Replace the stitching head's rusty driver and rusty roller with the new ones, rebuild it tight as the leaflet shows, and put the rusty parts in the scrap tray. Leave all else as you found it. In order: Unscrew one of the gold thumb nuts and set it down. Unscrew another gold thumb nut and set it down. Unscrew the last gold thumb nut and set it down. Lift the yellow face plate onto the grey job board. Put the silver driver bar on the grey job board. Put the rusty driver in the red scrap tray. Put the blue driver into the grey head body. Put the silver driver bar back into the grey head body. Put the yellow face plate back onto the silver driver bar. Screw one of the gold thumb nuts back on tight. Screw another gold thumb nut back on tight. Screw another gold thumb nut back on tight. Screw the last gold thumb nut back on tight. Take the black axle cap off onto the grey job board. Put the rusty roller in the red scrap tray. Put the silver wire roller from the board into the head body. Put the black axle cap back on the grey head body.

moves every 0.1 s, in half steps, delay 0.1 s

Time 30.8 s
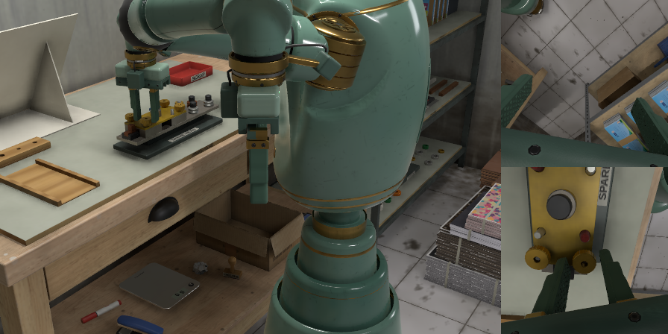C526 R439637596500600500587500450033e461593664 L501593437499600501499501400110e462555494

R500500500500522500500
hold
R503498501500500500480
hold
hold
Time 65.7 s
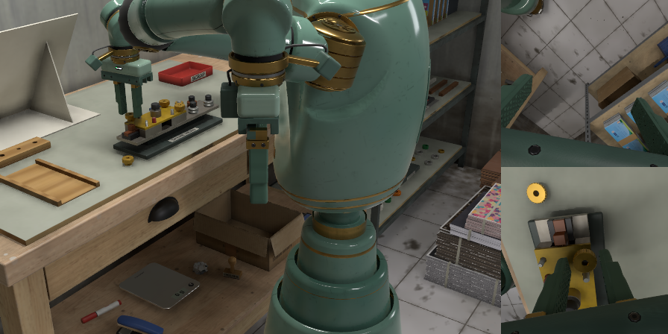C526 R429637603500600500425500566033e461567667 L501593436499600501499501400110e462555494

R501500502500612500500
R501500502500610500500
R502500499500610500500
R502498499500610500500
R500498500500610500500
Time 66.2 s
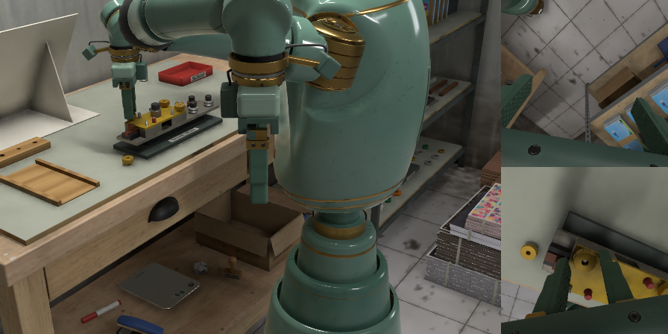C526 R429637603500600500519500598033e461572668 L501593436499600501499501400110e462555494

R501500502500610500500e501528502
R500500500500610500500
R503500501500610500500
R503500501500610500500
R500500500500610500500
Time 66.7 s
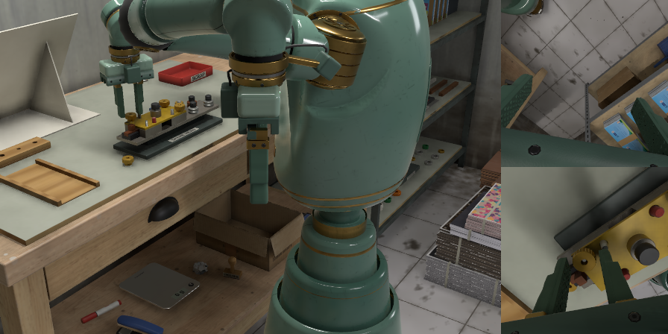C526 R429637603500600500594500534033e461578669 L501593436499600501499501400110e462555494

R500500500499612498500
R502500499499610498500
R503502501500610500500
R500500500500586500500
R500500500500542500500
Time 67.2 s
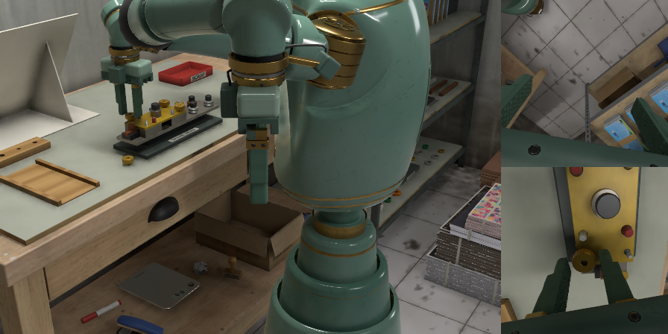C526 R429637603500600500581500441033e461585668 L501593437499600501499501400110e462555494

hold
hold
R503498501500500500480
hold
hold
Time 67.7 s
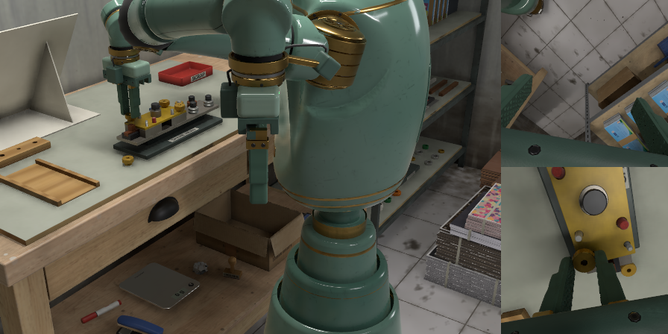C526 R429637603500600500578500437023e461585668 L501593436499600501499501400110e462555494

hold
R500498500500474500500
R500498500500430500500
R500498500500400500500
R500498500500392500500
R500498500501390502500
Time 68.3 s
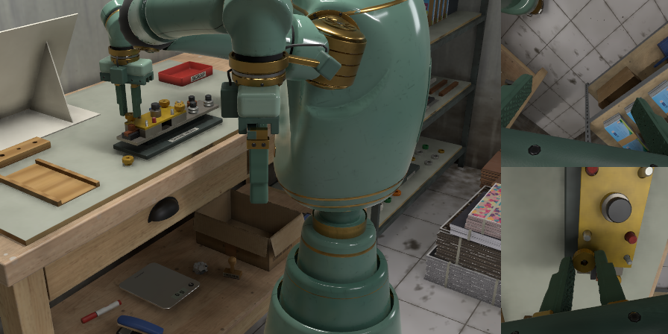C526 R429637603500600500599500487023e461581668 L501593437499600501499501400110e462555494

R500498500501388502500
R500498500501388502500
R500498500501390502500
R500498500501388502500
R500498500500390500500
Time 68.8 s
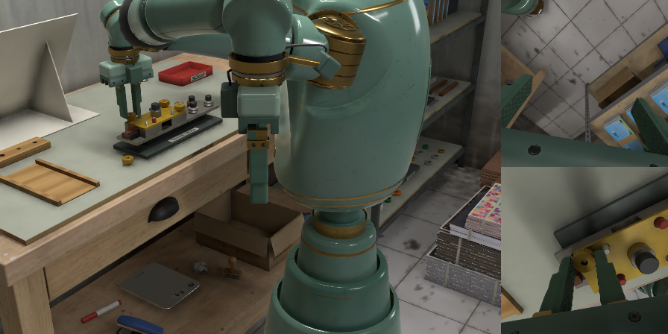C526 R429637603500600500562500579023e461574668 L501593437499600501499501400110e462555494

R500498500500388500500
R500498500500390500500
R499498498498388501500
R499498498498388501500
R499498498499390503500
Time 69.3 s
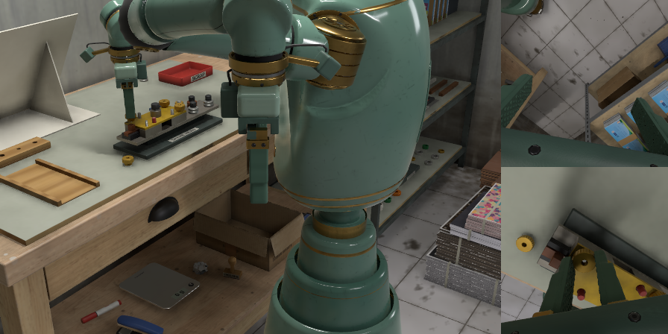C526 R429637603500600500463500593023e461569667 L501593437499600501499501400110e462555494

R499498498498390501500
R499498498500390500500
R501498497500390500500
R501498497498390501500
R501498497498388501500
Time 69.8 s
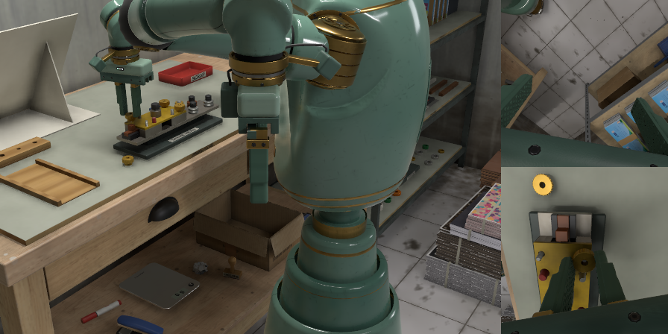C526 R429637604500600501401500515023e461564666 L501593437499600501499501400110e462555494

R501498497500388500500
R501498497500388500500
R501498497500390500500
R501498497500390500500
R501498497500390500500
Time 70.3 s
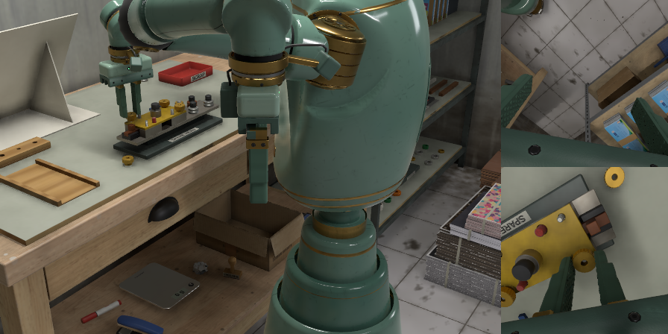C526 R429637604500600501437500422023e461561665 L501593437499600501499501400110e462555494

R501498497500390500500
R501498497500388500500
R501498497500388500500
R502498499500412500500
R502498499500458500500
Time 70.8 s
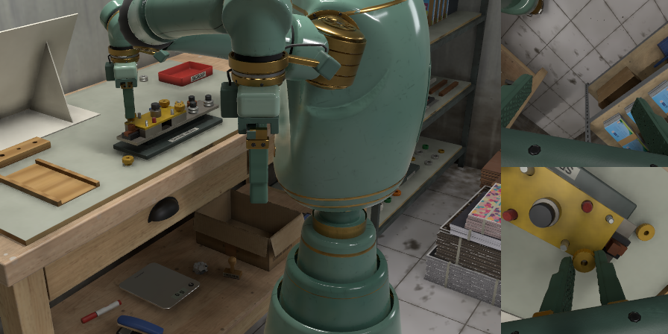C526 R429637603500600500533500406023e462559664 L501593437499600501499501400110e462555494

R502498499500490500500
hold
hold
hold
R501498497500500500515
R502498499500500500509
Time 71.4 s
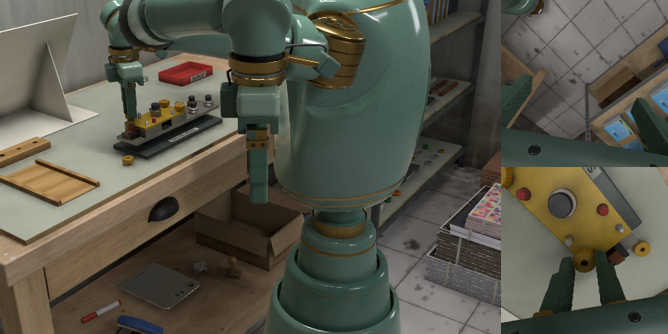C526 R429637603500600500543500410029e462558664 L501593437499600501499501400110e462555494

R502498499
hold
R500500500500508500500
R500500500500546500500
R502500499500588500500
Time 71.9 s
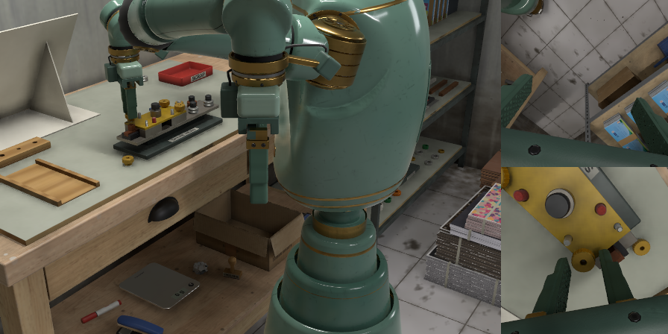C526 R429637603500600500530500404032e461559664 L501593437499600501499501400110e462555494

R501498502500608500500
R501498502498612501500
R501500502498612501500
R503500501500610500500
R500498500500610500500
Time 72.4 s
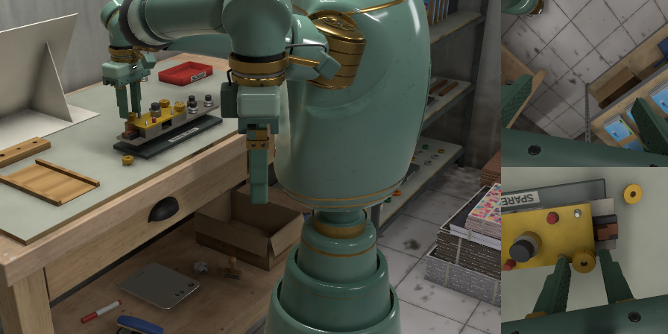C526 R429637603500600500434500425032e461561665 L501593437499600501499501400110e462555494

R500498500500612500500
R501500502500612500500
R502500499500612500500
R502500499500610500500
R500500500500610500500
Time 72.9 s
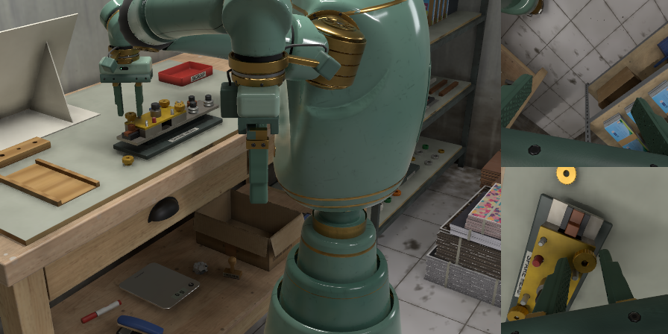C526 R429637603500600500402500519032e461565666 L501593437499600501499501400110e462555494

R500498500500612500500
R501498502500610500500
R503500501500610500500
R502500499500610500500
R500500500500610500500
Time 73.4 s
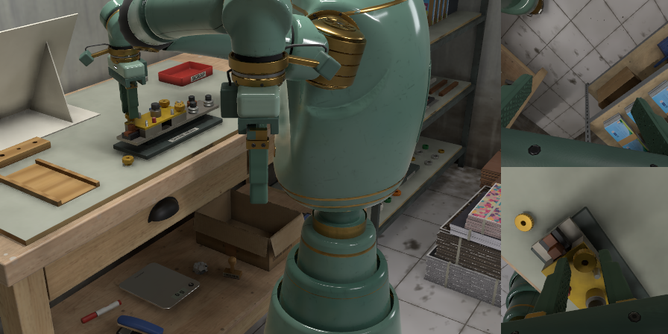C526 R429637603500600500467500594032e461569667 L501593437499600501499501400110e462555494

R501500502500610500500
R501498502500612500500
R502500499500610500500e499526503
R502500499500610500500
R502500499500610500500
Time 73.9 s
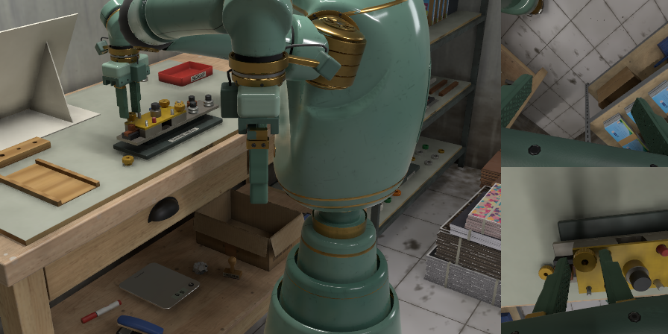C526 R429637603500600500565500576032e461575668 L501593437499600501499501400110e462555494

R501498502502610499500
R501500502502612499500
R500500500500612500500
R500500500500612500500
R503500501500610500500
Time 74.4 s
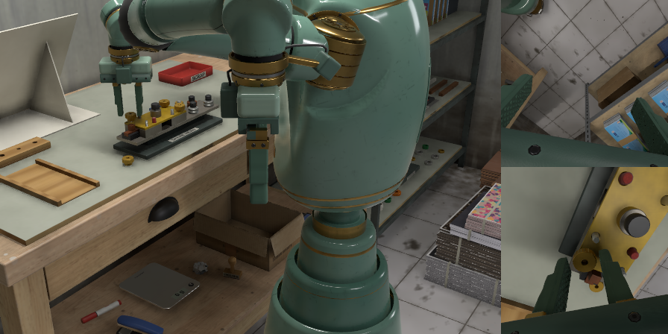C526 R429637603500600500598500482032e461581668 L501593436499600501499501400110e462555494

R502500499500602500500
R500500500500564500500
R500500500500524500500
hold
R503498501500498500480
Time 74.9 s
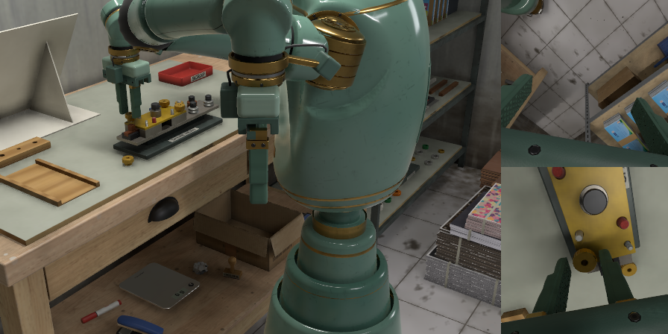C526 R429637603500600500578500437032e461584668 L501593436499600501499501400110e462555494

hold
hold
R500498500500500500500
R502498499500492500500
R502498499500454500500
R502498499500412500500
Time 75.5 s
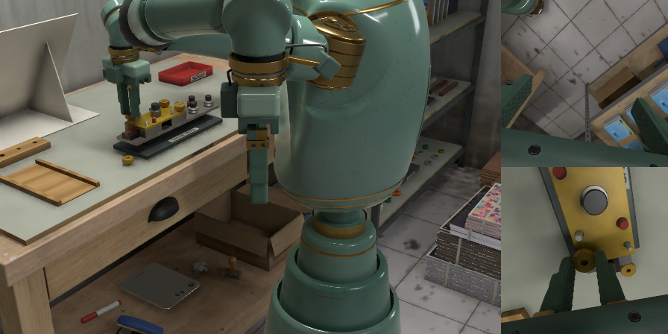C526 R429637603500600500582500443023e461583668 L501593437499600501499501400110e462555494

R502498499500392500500
R500498500500390500500
R500498500500390500500
R500498500500390500500
R500498500501388502500
